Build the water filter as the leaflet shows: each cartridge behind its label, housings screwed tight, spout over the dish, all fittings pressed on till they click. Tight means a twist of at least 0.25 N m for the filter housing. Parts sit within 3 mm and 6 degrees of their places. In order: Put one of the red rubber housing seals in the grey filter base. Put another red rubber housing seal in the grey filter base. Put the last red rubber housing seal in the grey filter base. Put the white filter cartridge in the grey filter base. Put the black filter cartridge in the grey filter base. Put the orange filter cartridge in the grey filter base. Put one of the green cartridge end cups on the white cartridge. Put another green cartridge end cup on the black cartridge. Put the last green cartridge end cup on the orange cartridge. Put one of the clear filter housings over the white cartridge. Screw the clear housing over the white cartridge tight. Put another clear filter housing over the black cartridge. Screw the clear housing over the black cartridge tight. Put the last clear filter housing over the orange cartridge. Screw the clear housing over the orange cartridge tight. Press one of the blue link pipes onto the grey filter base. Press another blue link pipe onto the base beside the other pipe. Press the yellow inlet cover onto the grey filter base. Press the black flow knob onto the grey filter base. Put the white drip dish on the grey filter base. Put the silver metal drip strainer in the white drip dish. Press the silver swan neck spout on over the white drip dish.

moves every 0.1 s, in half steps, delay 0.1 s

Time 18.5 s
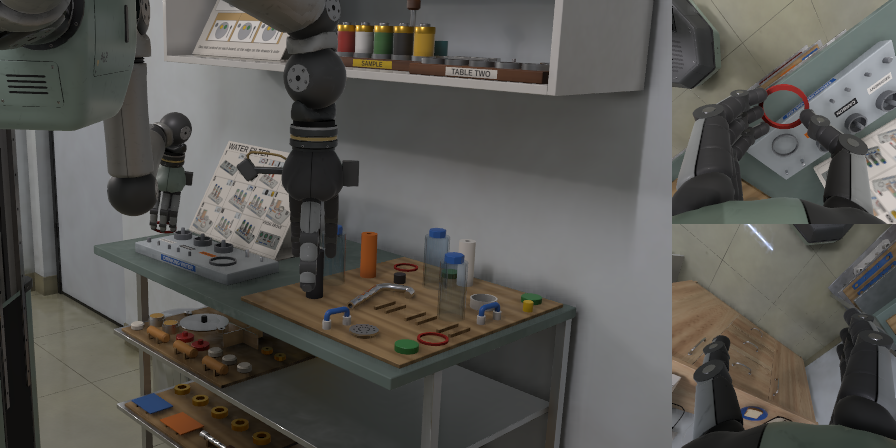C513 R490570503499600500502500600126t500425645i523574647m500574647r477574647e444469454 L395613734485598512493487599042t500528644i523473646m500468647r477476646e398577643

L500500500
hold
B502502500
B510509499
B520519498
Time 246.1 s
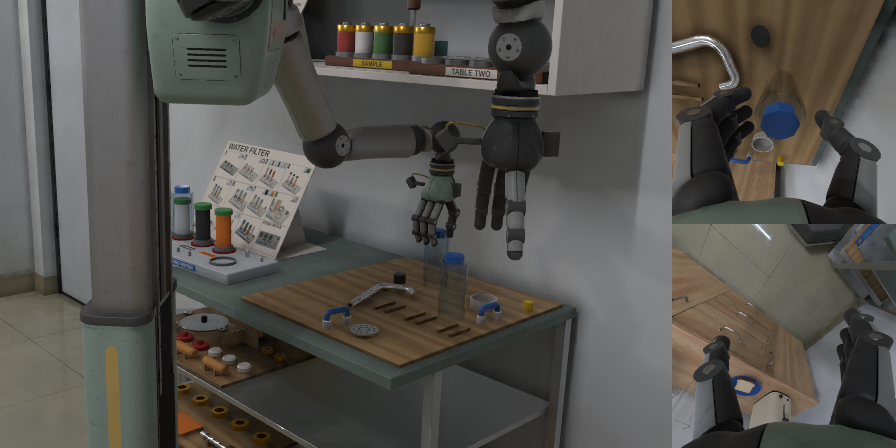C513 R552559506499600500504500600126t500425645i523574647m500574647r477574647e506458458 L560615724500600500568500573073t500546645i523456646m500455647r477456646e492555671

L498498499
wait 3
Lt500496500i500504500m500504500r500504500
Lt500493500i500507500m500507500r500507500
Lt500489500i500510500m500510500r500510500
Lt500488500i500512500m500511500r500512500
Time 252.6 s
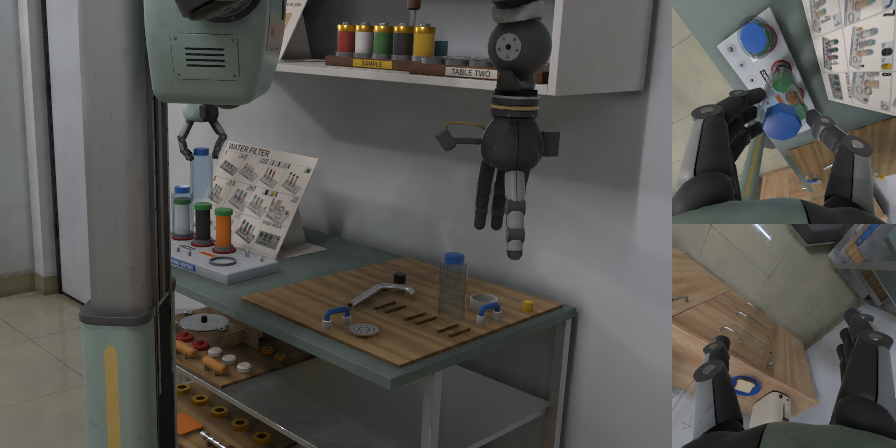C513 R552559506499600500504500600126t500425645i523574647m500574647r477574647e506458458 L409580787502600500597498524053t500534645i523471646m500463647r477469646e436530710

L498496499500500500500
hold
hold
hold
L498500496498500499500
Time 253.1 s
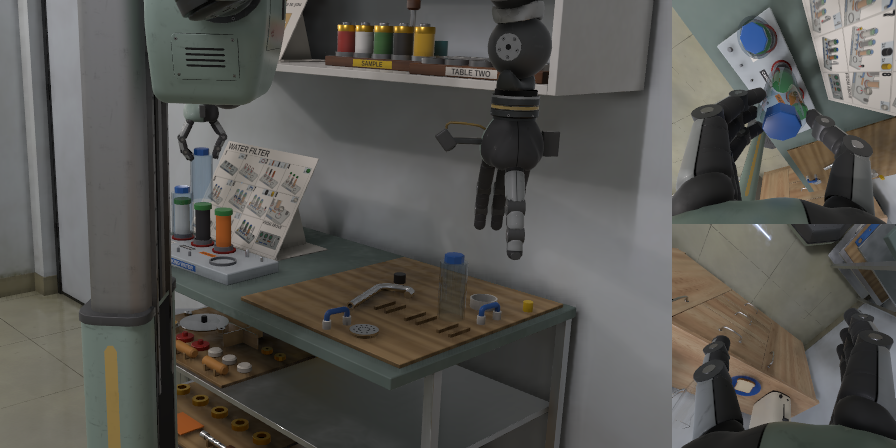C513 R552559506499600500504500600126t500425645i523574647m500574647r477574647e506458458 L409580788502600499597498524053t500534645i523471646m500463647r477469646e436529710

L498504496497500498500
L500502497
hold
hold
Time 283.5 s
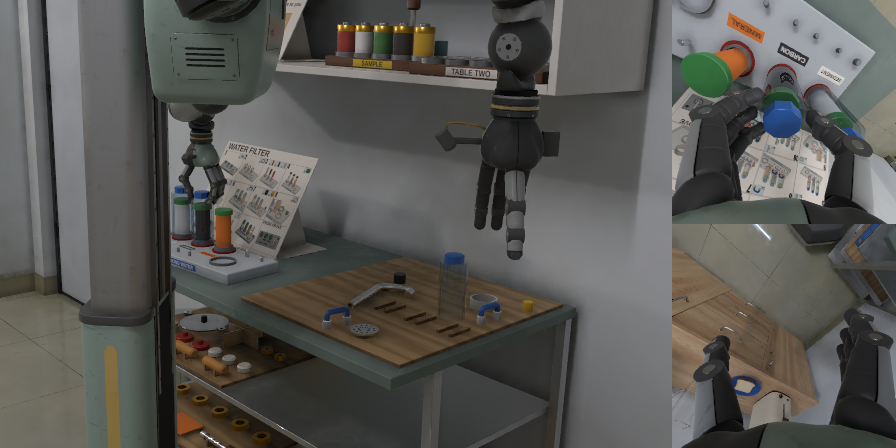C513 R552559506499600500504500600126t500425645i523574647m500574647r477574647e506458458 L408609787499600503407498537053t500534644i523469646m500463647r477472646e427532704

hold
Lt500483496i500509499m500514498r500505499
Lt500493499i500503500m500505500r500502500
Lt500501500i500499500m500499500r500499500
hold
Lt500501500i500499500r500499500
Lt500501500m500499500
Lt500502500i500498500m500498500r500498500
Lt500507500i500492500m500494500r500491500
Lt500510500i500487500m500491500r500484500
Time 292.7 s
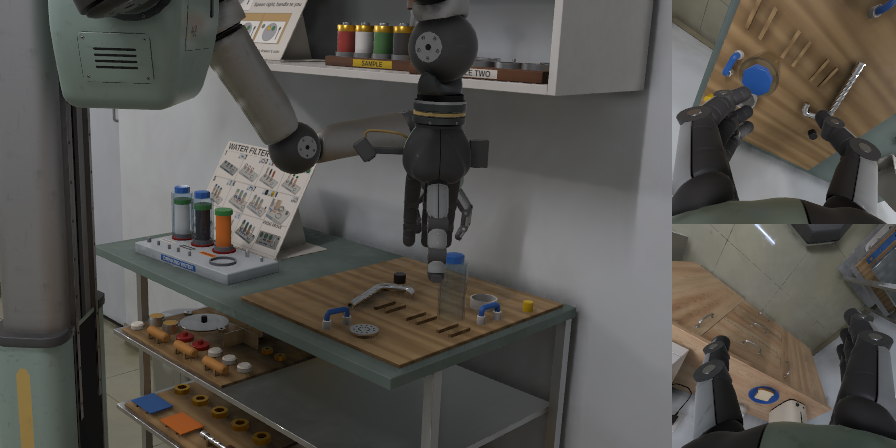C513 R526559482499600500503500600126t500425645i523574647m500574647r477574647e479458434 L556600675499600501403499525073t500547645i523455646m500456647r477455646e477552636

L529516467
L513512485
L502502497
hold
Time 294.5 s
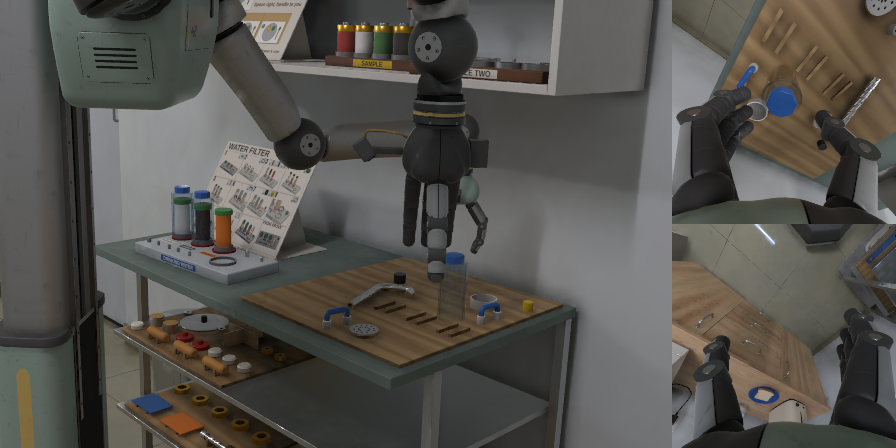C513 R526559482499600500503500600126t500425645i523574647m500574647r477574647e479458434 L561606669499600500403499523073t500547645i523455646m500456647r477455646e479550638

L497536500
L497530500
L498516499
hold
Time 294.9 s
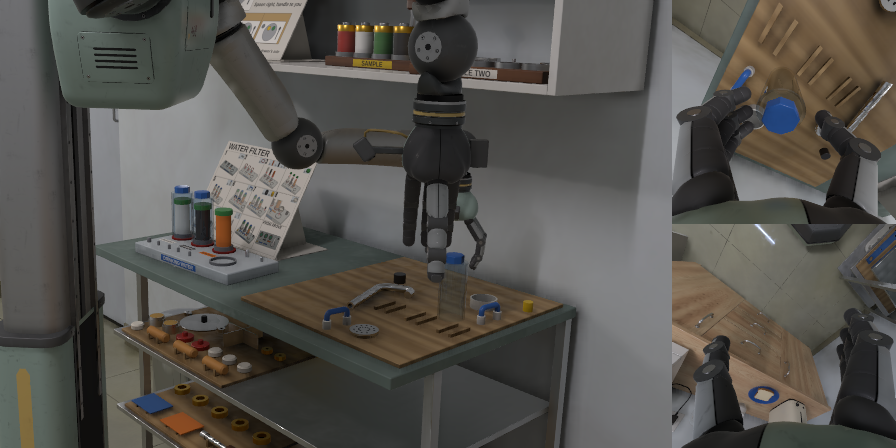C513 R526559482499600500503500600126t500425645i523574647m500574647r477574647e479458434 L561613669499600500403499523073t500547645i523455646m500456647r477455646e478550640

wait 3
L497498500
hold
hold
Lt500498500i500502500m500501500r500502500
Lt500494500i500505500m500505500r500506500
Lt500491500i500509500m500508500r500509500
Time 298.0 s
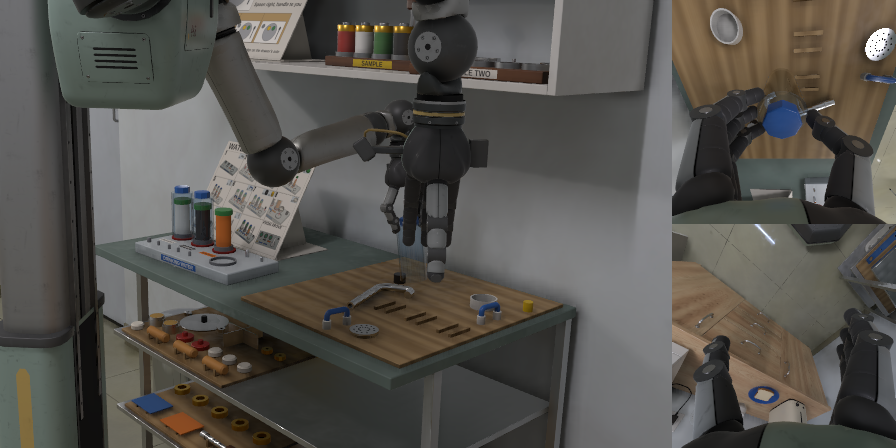C513 R526559482499600500503500600126t500425645i523574647m500574647r477574647e479458434 L537600690511599494423505436053t500534644i523469646m500463647r477471646e468558632

L436490557499428504500
L433492558496426505500
L432492559498424503500
L431490558499424502500
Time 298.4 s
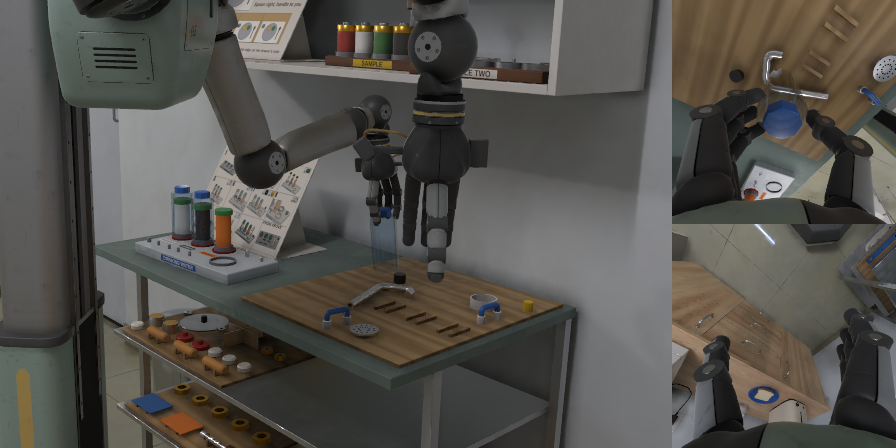C513 R526559482499600500503500600126t500425645i523574647m500574647r477574647e479458434 L523599703510599498469501405053t500534644i523469646m500463647r477471646e461560636

L429488557497426500500e476502520
L428486554497428498500
L428482554498426499500
L426478555498424499500
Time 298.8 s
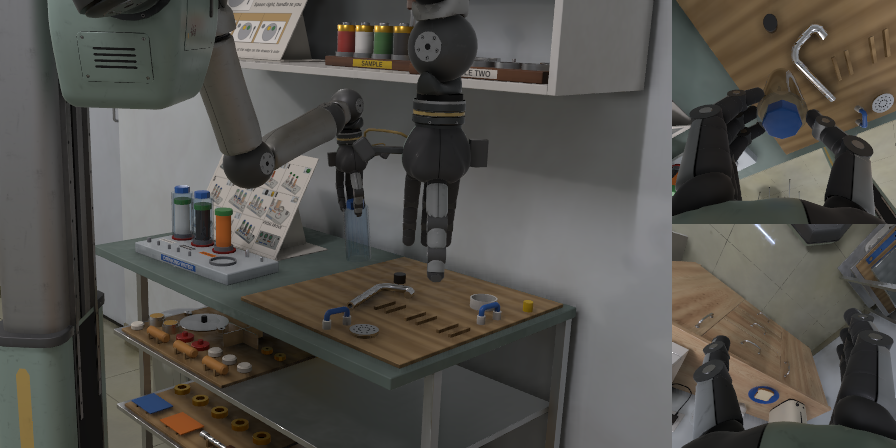C513 R526559482499600500503500600126t500425645i523574647m500574647r477574647e479458434 L508596716511599502526499403053t500534644i523469646m500463647r477471646e455561640

L425478552500426497500
L425476552500426497500
L424474551502426497500
L422474550504426498500
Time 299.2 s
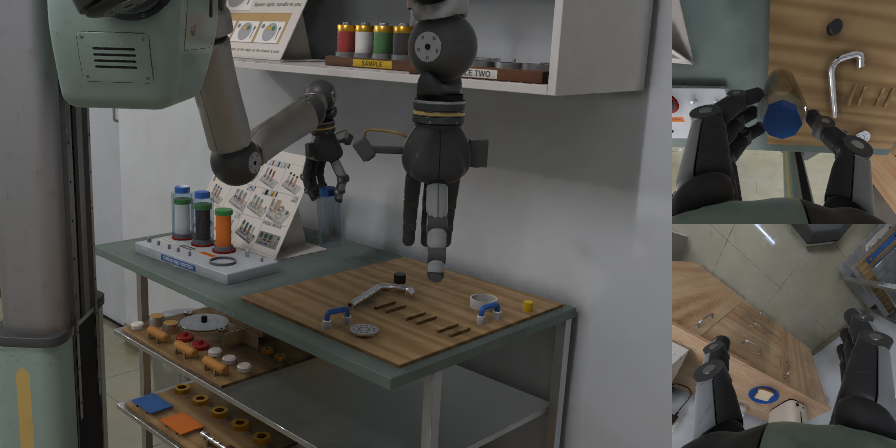C513 R526559482499600500503500600126t500425645i523574647m500574647r477574647e480458434 L492592728510599507574497433053t500534644i523469646m500463647r477471646e448560646

L423474548504426498500
L423472548505426496500
L420470548505424496500
L419470550505424496500
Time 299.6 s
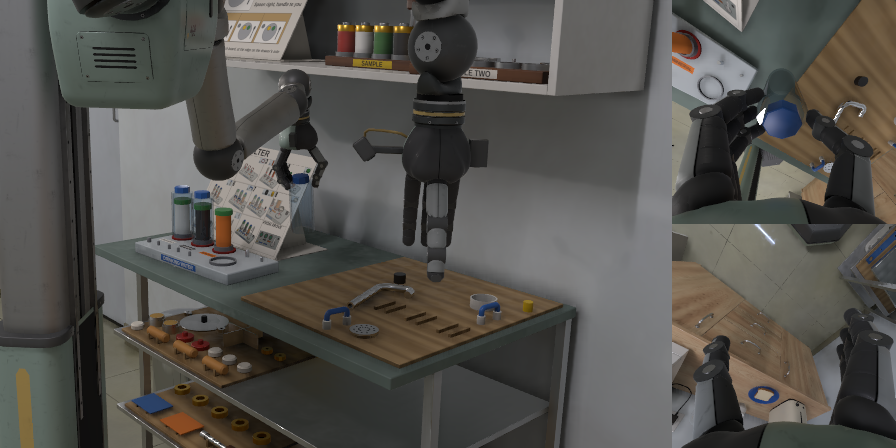C513 R526559482499600500503500600126t500425645i523574647m500574647r477574647e480458434 L475586739507599515599496483053t500534644i523470646m500463647r477471646e439559652

L420472548505426496500
L418474552505426496500
L416474555505426496500
L413476558502426494500
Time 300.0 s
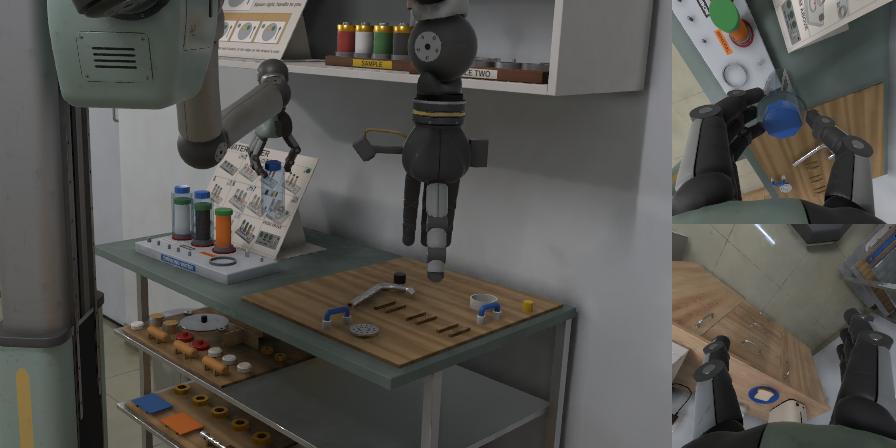C513 R526559482499600500503500600126t500425645i523574647m500574647r477574647e480458434 L460581749500598520594493532053t500534644i523470646m500463647r477471646e429555661

L411476561499426492500
L413480563494428491500
L415484562490432490500
L425492552487442491500
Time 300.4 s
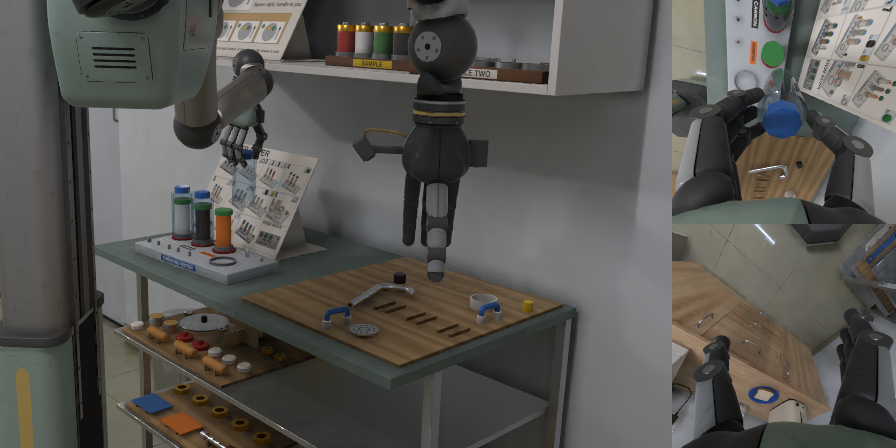C513 R526559482499600500503500600126t500425645i523574647m500574647r477574647e480458434 L438577764495599515556490582053t500534644i523470646m500463647r477471646e425547673

L436498540485450489500
L451508526487462491500
L465514514489474495500
L479510505494486498500
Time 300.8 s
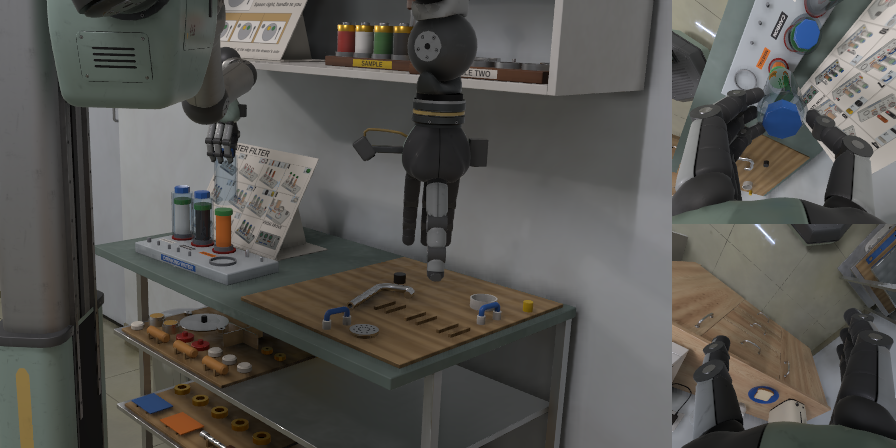C513 R526559482499600500503500600126t500425645i523574647m500574647r477574647e480458434 L426578772499600503525497597053t500534644i523470646m500463647r477471646e427536685

L493500500
hold
hold
hold
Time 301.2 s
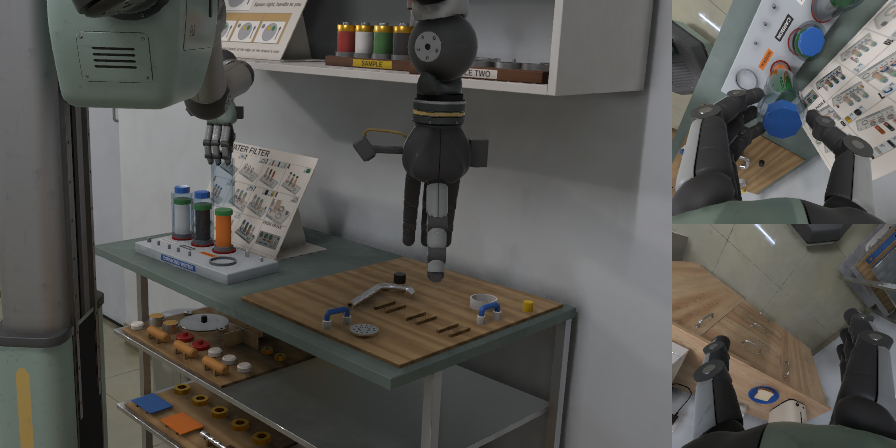C513 R526559482499600500503500600126t500425645i523574647m500574647r477574647e480458434 L425579773500600502521498598053t500534644i523470646m500463647r477471646e428533687

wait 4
L498498496
hold
L498496496
hold
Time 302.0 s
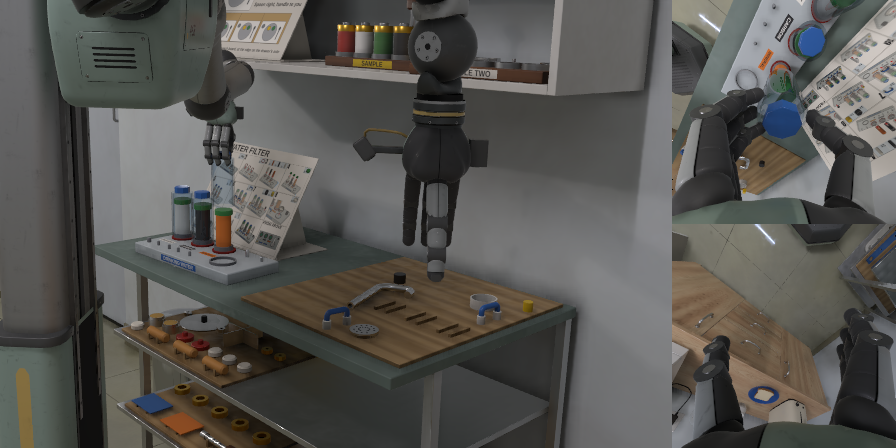C513 R526559482499600500503500600126t500425645i523574647m500574647r477574647e480458434 L425579772500600502521498598053t500534644i523470646m500463647r477471646e428534687

hold
L499514494
L500530493
L500538493
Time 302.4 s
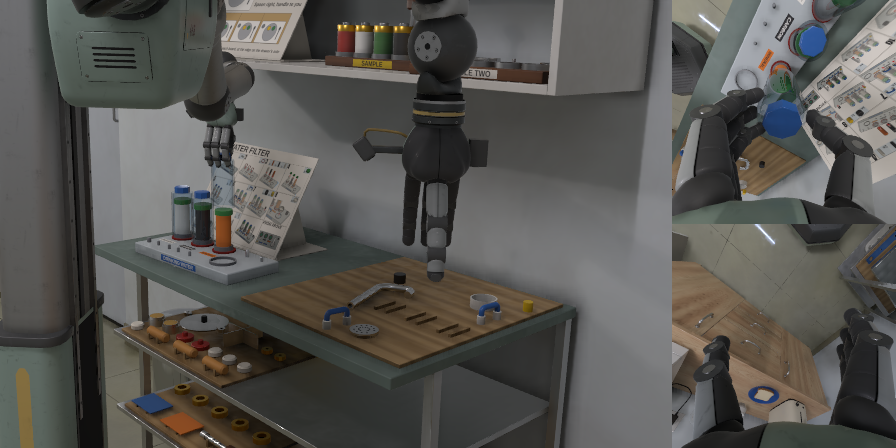C513 R526559482499600500503500600126t500425645i523574647m500574647r477574647e480458434 L425581772499600502521498598053t500534644i523470646m500463647r477471646e428534687

L498536496
L497534498
L498536499
L500536497
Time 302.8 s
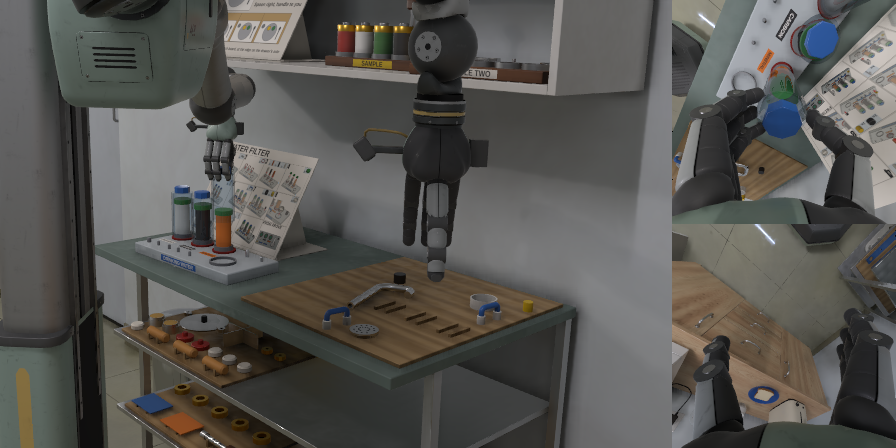C513 R526559482499600500503500600126t500425645i523574647m500574647r477574647e480458434 L425590772500600502521499598053t500534644i523470646m500463647r477471646e431536685

L498536496e511510491
L497536498
L498536499
L498532499
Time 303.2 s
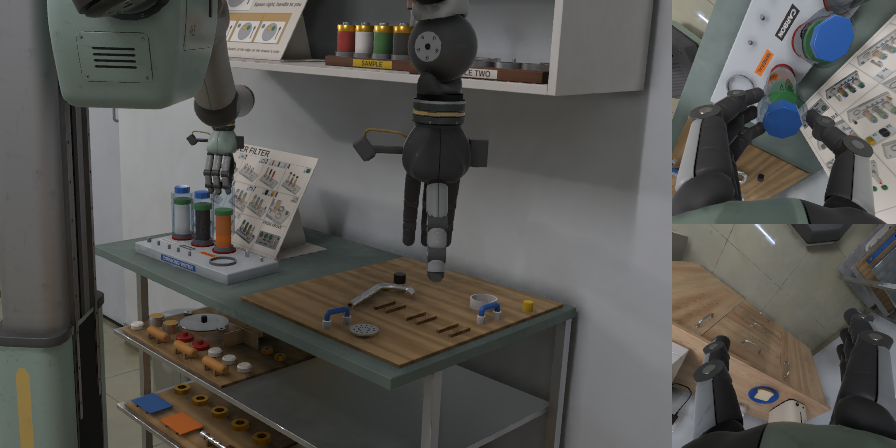C513 R526559482499600500503500600126t500425645i523574647m500574647r477574647e480458434 L425598771500600501521499598053t500534644i523470646m500463647r477471646e434537684

L497530498
L497516498
hold
L500496497
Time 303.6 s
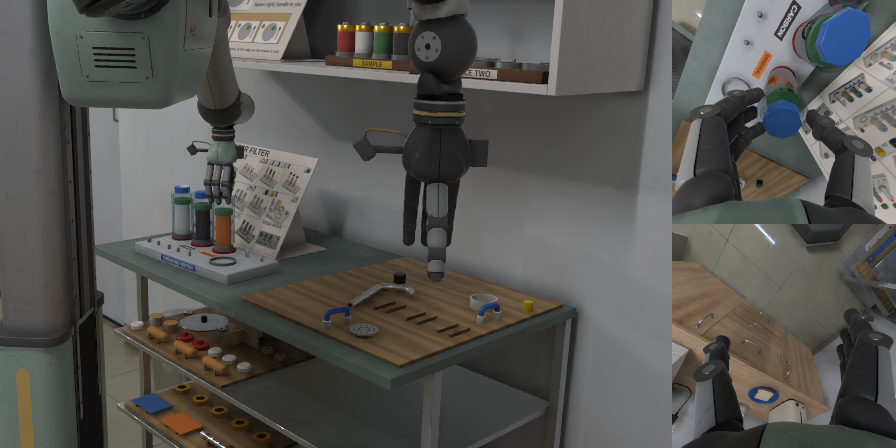C513 R526559482499600500503500600126t500425645i523574647m500574647r477574647e480458434 L425604772500600502521498598053t500534644i523470646m500463647r477471646e435536685

hold
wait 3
L497498498
L496500499503500500500
L496504499
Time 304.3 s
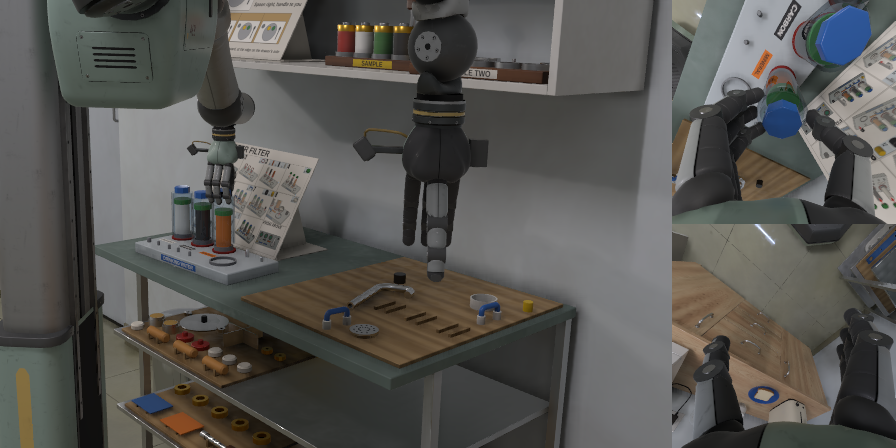C513 R526559482499600500503500600126t500425645i523574647m500574647r477574647e480458434 L425604771500600502521498598053t500534644i523470646m500463647r477471646e435536685

L498504499
L498504499
L498504499
L500504497
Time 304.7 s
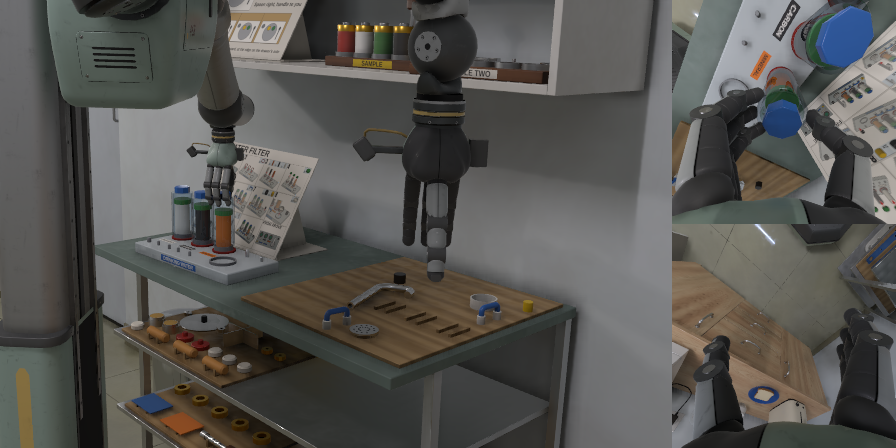C513 R526559482499600500503500600126t500425645i523574647m500574647r477574647e480458434 L425606772500600503521497598053t500534644i523470646m500463647r477471646e436537684

L498500499
hold
hold
L498500499500528500500t500493499i500503499m500507499r500502500
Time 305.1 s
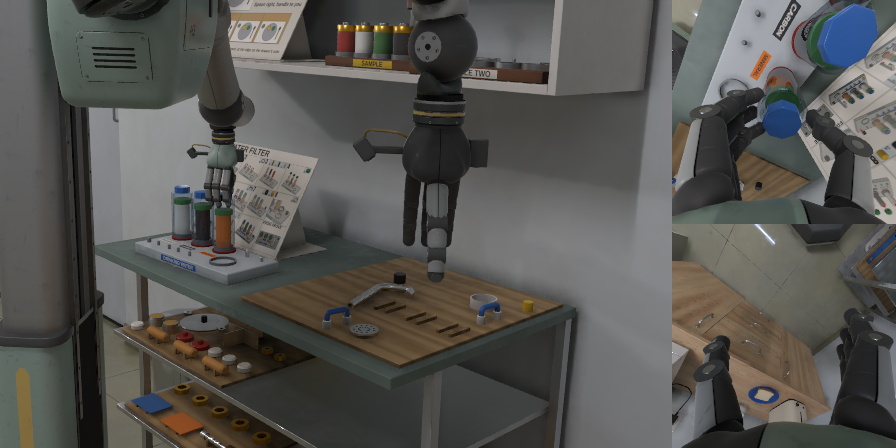C513 R526559482499600500503500600126t500425645i523574647m500574647r477574647e480458434 L425606772500600503521497598053t500534644i523469646m500463647r477471646e436536684

L498500499500558500500t500501500i500501500m500501500r500501500
L497500498500584500500t500499500i500501500m500501500
L497500498500600500500t500499500r500501500
L497500498501608498500t500497500i500501500r500500501
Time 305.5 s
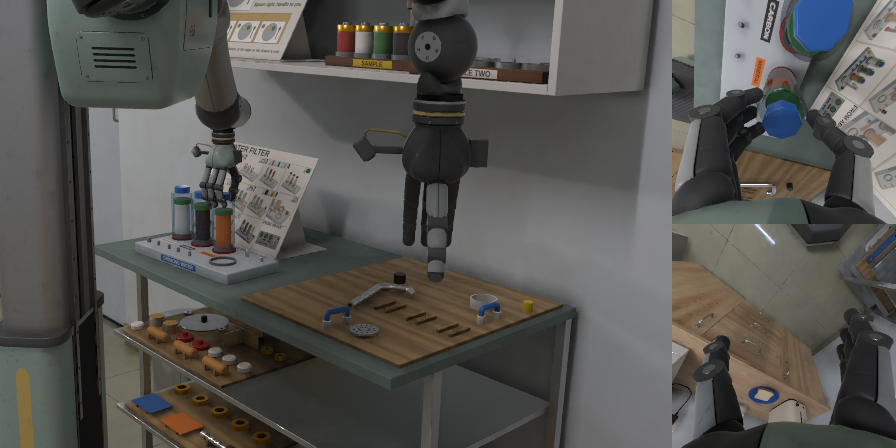C513 R526559482499600500503500600126t500425645i523574647m500574647r477574647e480458434 L425606771500600502556498583056t500536645i523469646m500462647r477471646e434538683

L497500498501612498500t500493499i500503500m500504499r500502500
L496500499500610500500t500489498i500505499m500506499r500504499
L496500499500610500500t500488498r500505499
L496498499501608498500t500489498
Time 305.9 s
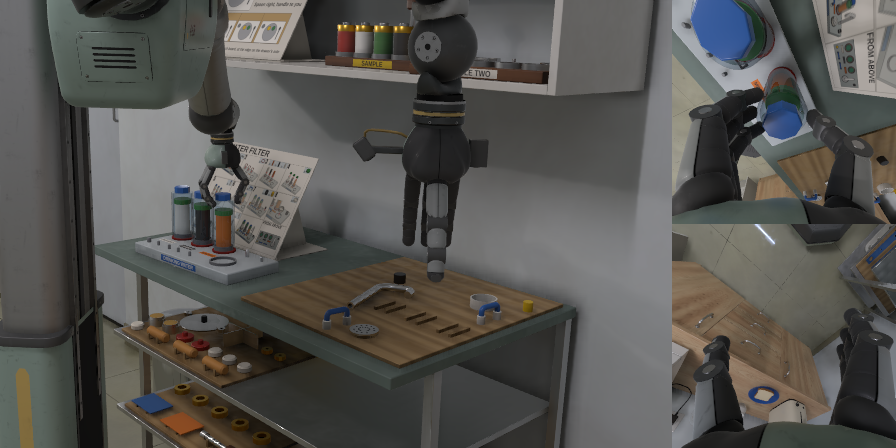C513 R526559482499600500503500600126t500425645i523574647m500574647r477574647e480458434 L425607771502600501599498514055t500535645i523469646m500462646r477471646e431540681

L497498500501610498500t500491499i500503500r500504500
L497498500500612500500m500504500r500503500e478482514
L496498502500610500500t500492499i500502500
L496498502500608497500t500492499r500502500
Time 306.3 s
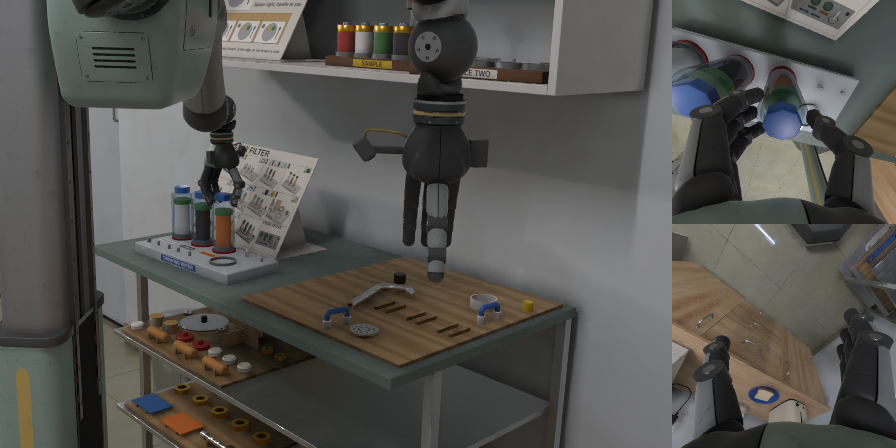C513 R526559482499600500503500600126t500425645i523574647m500574647r477574647e480458434 L425607771502600499577498436055t500535645i523470646m500463646r477471646e427538682

L496498502500610497500t500493499m500503500
L496500502500610500500i500501500r500501500
L499500502500610500500t500494499m500502500
L499498502501610498500
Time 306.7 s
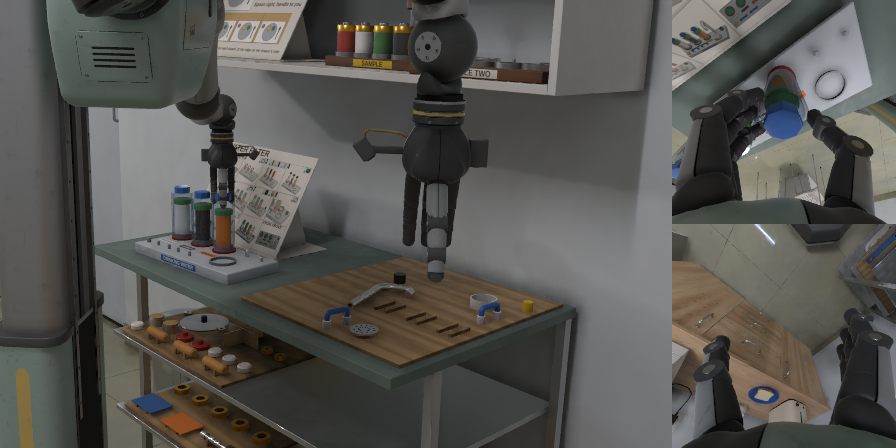C513 R526559482499600500503500600126t500425645i523574647m500574647r477574647e480458434 L425607771500600497505497400055t500536645i523470646m500463647r477471646e422533687

L498498503500610497500
L498498503498610499500
L499498502500610500500
L499498502500610500500t500492499
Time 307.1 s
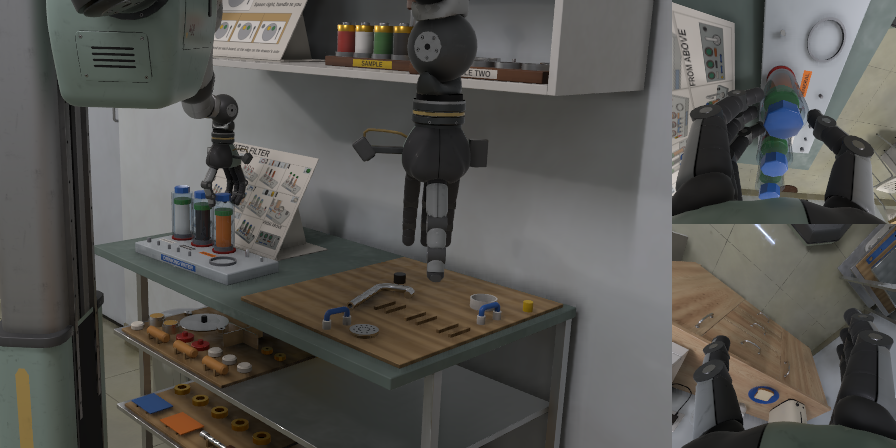C513 R526559482499600500503500600126t500425645i523574647m500574647r477574647e480458434 L424607771499600497437497422055t500536645i523469646m500463647r477471646e419524692

L499498502500608500500
L499498502501610498500
L500498500501610498500t500493499
L500498500500612500500
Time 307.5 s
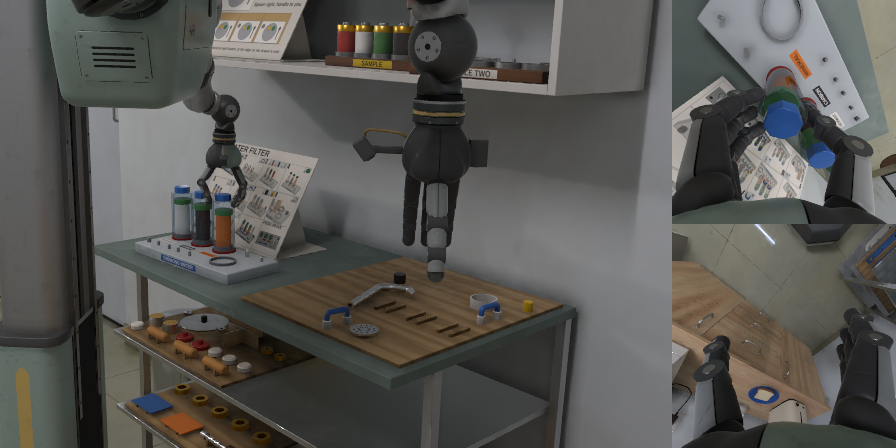C513 R526559482499600500503500600126t500425645i523574647m500574647r477574647e480458434 L424607771497600499400497504055t500536645i523469646m500463647r477471646e418518696

L500500500500610500500e504484508
L500498500500610500500
L500498500500612500500t500494499e501490506
L501500498500610500500
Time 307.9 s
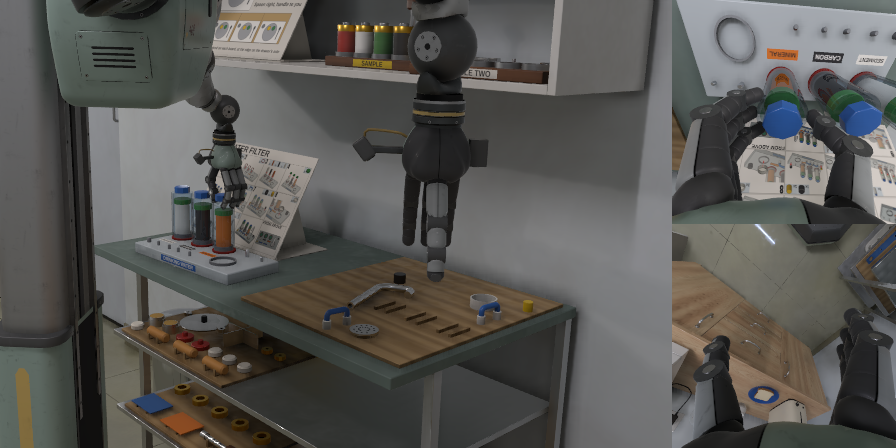C513 R526559482499600500503500600126t500425645i523574647m500574647r477574647e480458434 L424607772497600501436497577055t500535645i523469647m500462647r477471647e418514697

L500498497500610500500t500495499
L498498499500608500500e502490504
L498500499500612500500
L500498497501610498500
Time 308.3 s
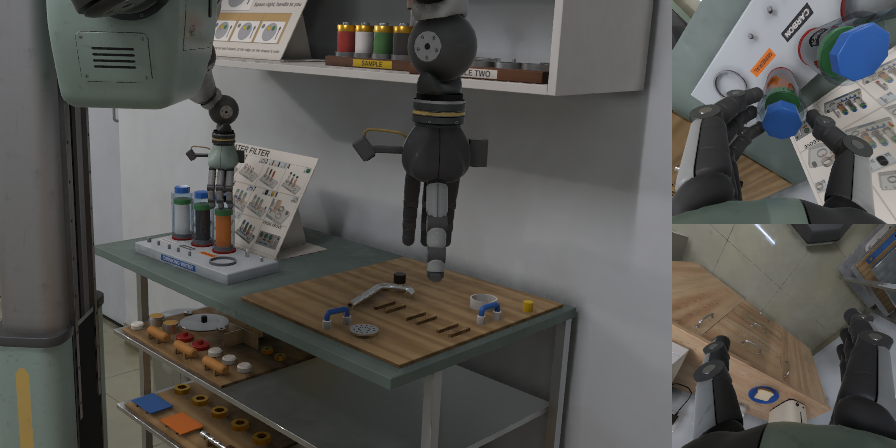C513 R526559482499600500503500600126t500425645i523574647m500574647r477574647e480458434 L425607772499600503514498599055t500535645i523468647m500462647r477470647e419512698

L497498498501602498500e505492504
L497498498500564500500t500495499i500503499m500504499r500503499
L498498499500522500500t500494499
hold
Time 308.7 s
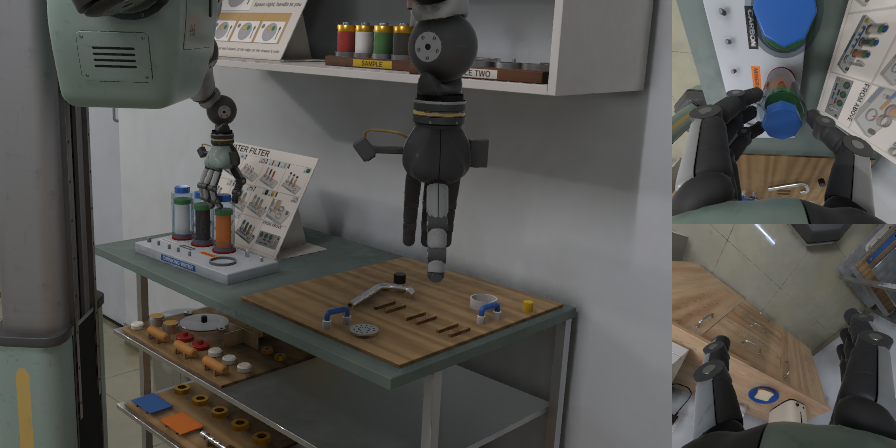C513 R526559482499600500503500600126t500425645i523574647m500574647r477574647e480458434 L425607771501600502573498568055t500535645i523468647m500462647r477470647e420510699

Li500503500m500504500
Lt500495499i500502500m500503500
L496498499500498500500t500498500i500501500m500501500r500501500
L496498499500496500500t500501500i500499500m500499500r500499500
L497498498500494500500
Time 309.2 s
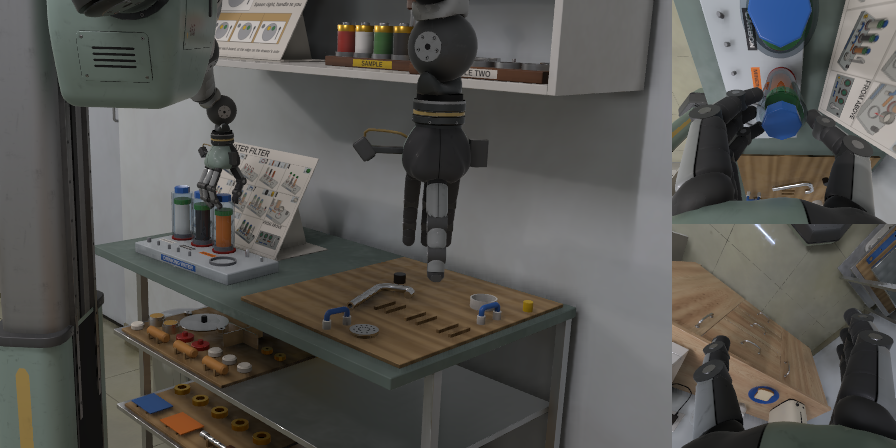C513 R526559482499600500503500600126t500425645i523574647m500574647r477574647e480458434 L425607772501600502574498567055t500535645i523468646m500461647r477470646e420510700

L497498498500490500500t500501500i500499500m500499500r500499500
L497498498500474500500t500501500i500498500m500499500r500499500
L497498498500454500500t500504500i500496500m500497500r500497500e489514492
L497498498500426500500t500508500i500492500m500493500r500491500
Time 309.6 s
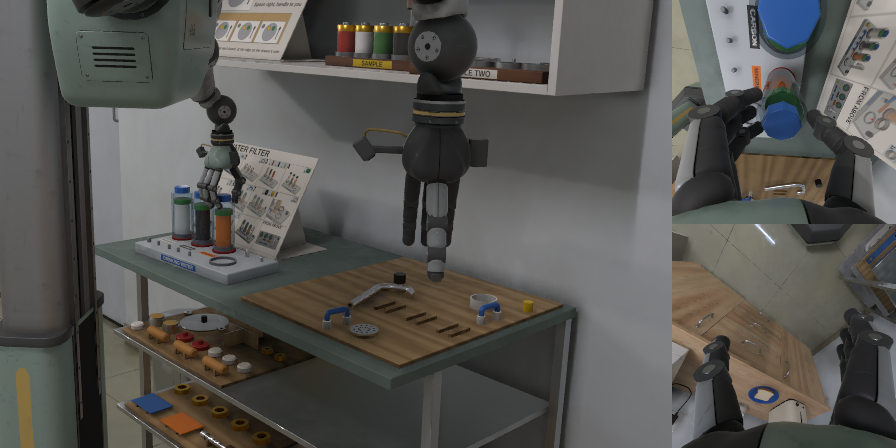C513 R526559482499600500503500600126t500425645i523574647m500574647r477574647e480458434 L425607772501600502566498575058t500536645i523467646m500460647r477468646e420510699

L497498498500402500500t500510500i500490500m500492500r500486500
L500498497500392500500t500507500m500494500r500490500
L500498497500388500500m500498500
L498498499500388500500m500501500e497520490
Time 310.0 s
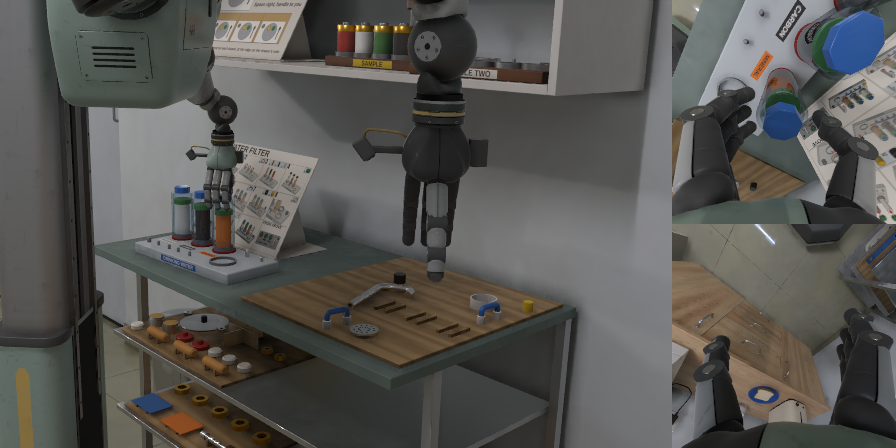C513 R526559482499600500503500600126t500425645i523574647m500574647r477574647e480458434 L424607772499600502506498600073t500544645i523458646m500453647r477457647e418513698

L497498498500392500500m500502500
L497498498500390500500m500503500
L498496499502390501500
L498498496500390500500
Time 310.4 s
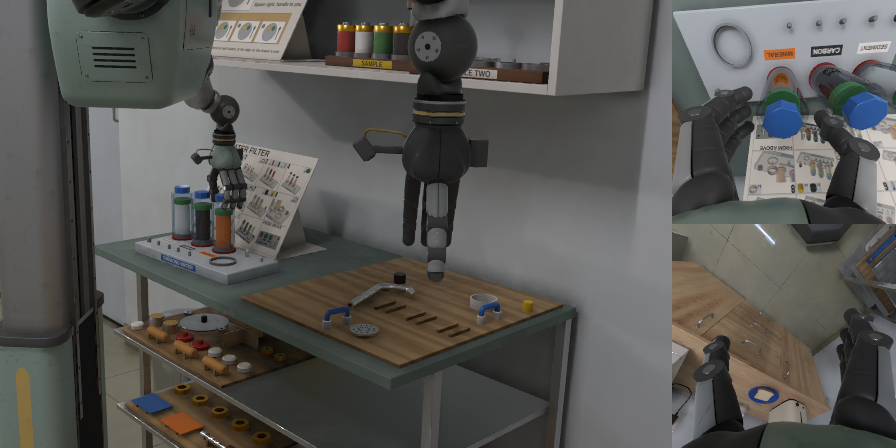C513 R526559482499600500503500600126t500425645i523574647m500574647r477574647e480458434 L424607772497600501430497571073t500545645i523457646m500454647r477456647e417517696

L498498496500390500500
L498498499500388500500e507524487
L497500498500390500500
L498498499500390500500
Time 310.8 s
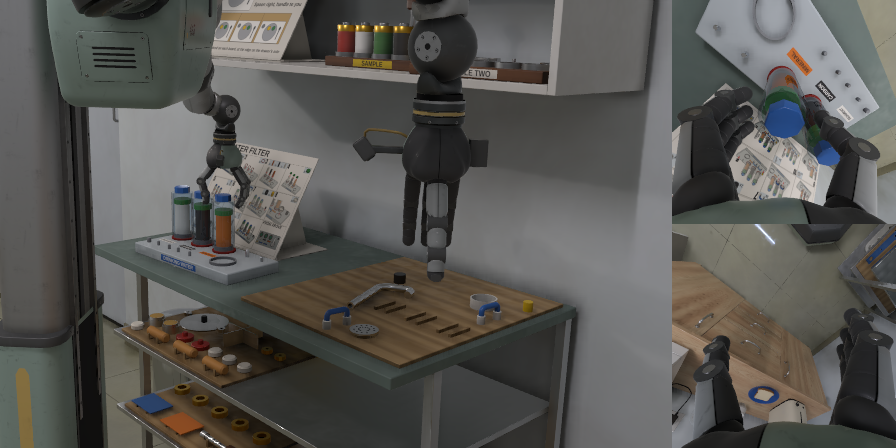C513 R526559482499600500503500600126t500425645i523574647m500574647r477574647e480458434 L425607771497600499400497496072t500545645i523457646m500455647r477456647e418521694

L498498499500392500500
L498498499500390500500
L498498496500390500500
L498496499502390501500
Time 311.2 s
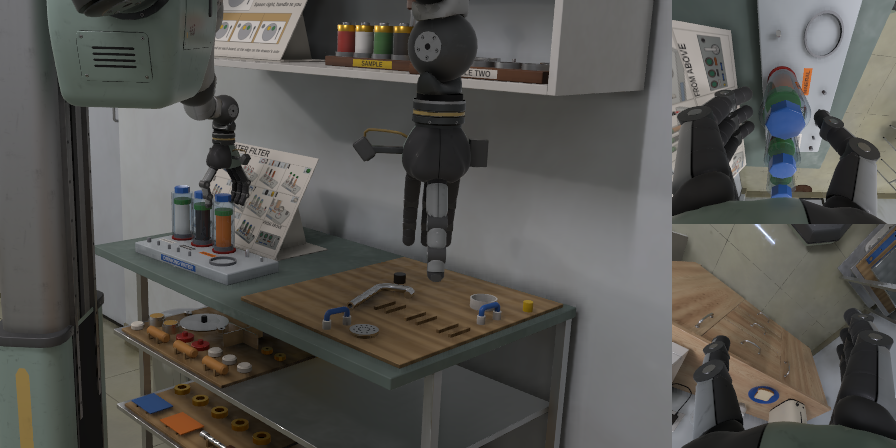C513 R526559482499600500503500600126t500425645i523574647m500574647r477574647e480458434 L425607771499600496436497423072t500545645i523457646m500456647r477456647e420528690

L497498498502390501500
L498500496502392501500
L500500497500392500500
L500498500500390500500
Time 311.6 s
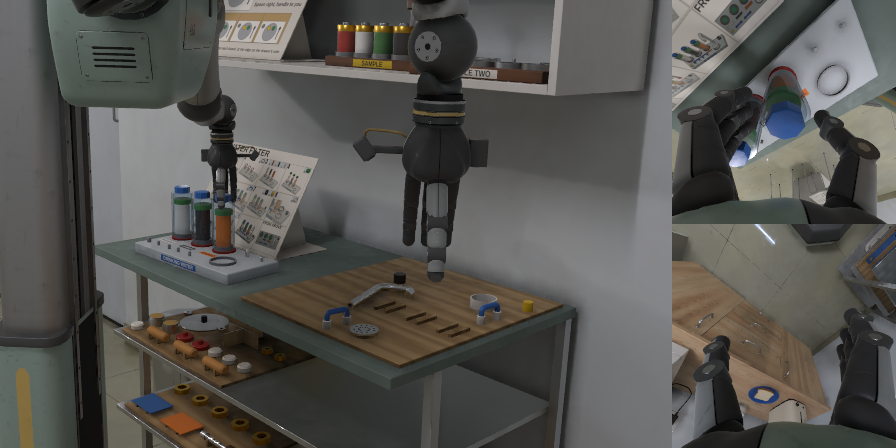C513 R526559482499600500503500600126t500425645i523574647m500574647r477574647e480458434 L425607771502600497514497401072t500545645i523457646m500456647r477456647e425535685

L498498499502392501500
L498498499502390501500
L500498497500390500500
L498496499500392500500
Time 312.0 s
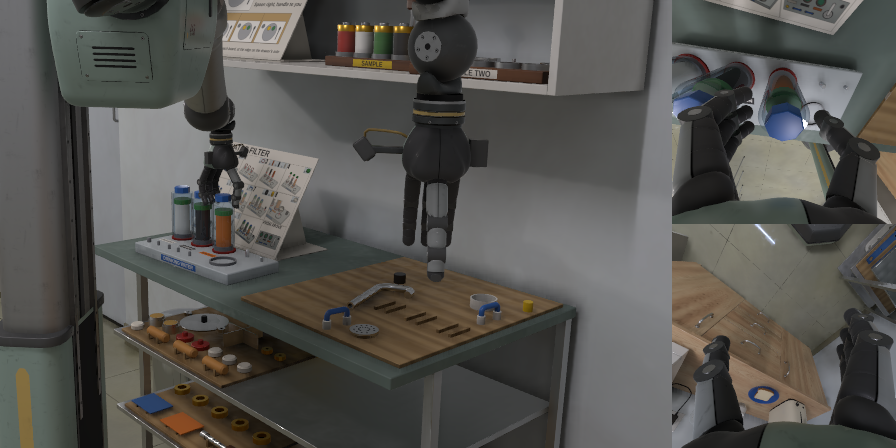C513 R526559482499600500503500600126t500425645i523574647m500574647r477574647e480458434 L425607771503600499583497445072t500545645i523457646m500456647r477456647e429539682

L498498499499392502500
L498498499499390502500
L498498499502392501500e515498503
L497498498502390501500
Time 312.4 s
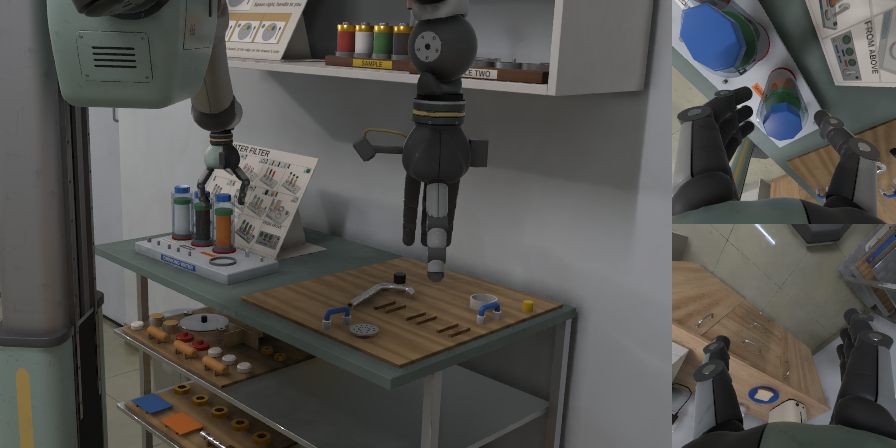C513 R526559482499600500503500600126t500425645i523574647m500574647r477574647e480458434 L425607771503600501597497524072t500545645i523457646m500456647r477456647e433539682

L497498498500394500500
L498496499500410500500
L498498499499432502500
L498498499499464502500
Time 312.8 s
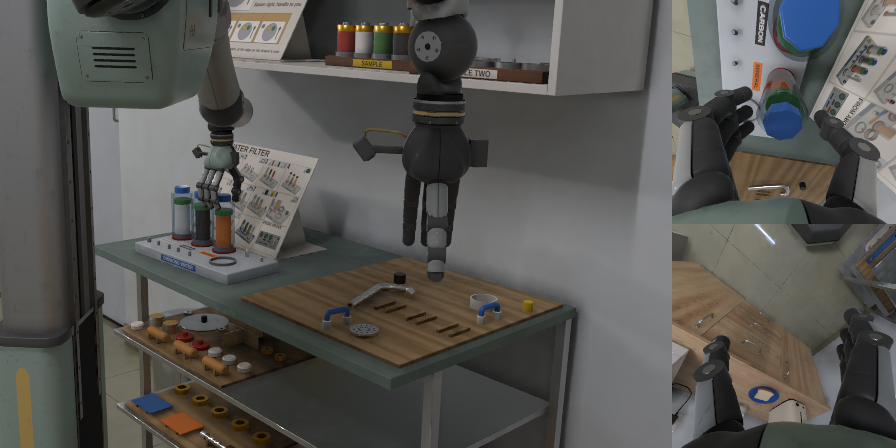C513 R526559482499600500503500600126t500425645i523574647m500574647r477574647e480458434 L425607772501600503552497585072t500545645i523457646m500456647r477456647e436536685

hold
L498498496500500500500
hold
hold
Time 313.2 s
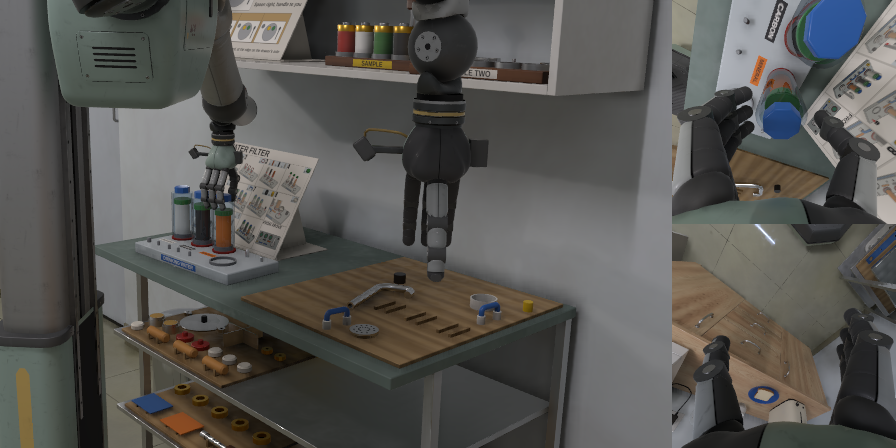C513 R526559482499600500503500600126t500425645i523574647m500574647r477574647e480458434 L425607772500600503538497593072t500545645i523457646m500456647r477456647e437534686

L498498499500504500500t500498500i500502500m500502500r500502500
L500498500500506500500t500495500i500505500m500505500r500505500
L499498502500506500500t500491500i500509500m500508500r500509500
L500498500500510500500t500490500i500505500m500510500r500510500
